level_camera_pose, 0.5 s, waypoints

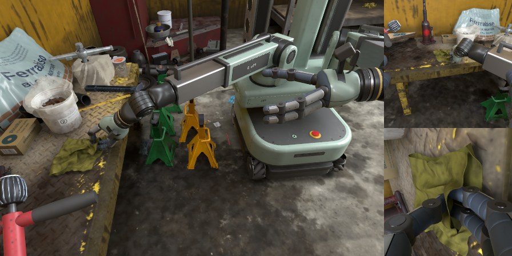R -348 547 530, -76 64 1, 64 76 0, 0, tips 0 -5 146, 12 6 147, -12 4 147. L 147 265 388, -96 18 20, 20 0 98, 126, tips 0 75 145, 12 -74 147, -12 -74 147. Camera 1024, -3 68 73, 100 4 0
R413637383424564501564576500000t500500500i500500500m500500500 L537566347404518520520500598126t500500500i500500500m500500500

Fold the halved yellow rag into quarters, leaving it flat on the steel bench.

R413638383424565501565576500000t500516492i500488495m500488494 L537566347404518520520499598126
